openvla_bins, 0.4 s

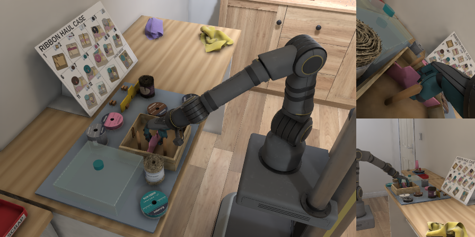R -76 71 972, -12 67 73, -91 -37 19, 21, tips 12 21 104, 19 54 106, 5 54 105. Base. Camera 749, 0 -74 -67

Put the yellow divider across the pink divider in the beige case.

115 79 119 127 128 128 75 128 129 129 129 130 127 129 130 128 128 128 128
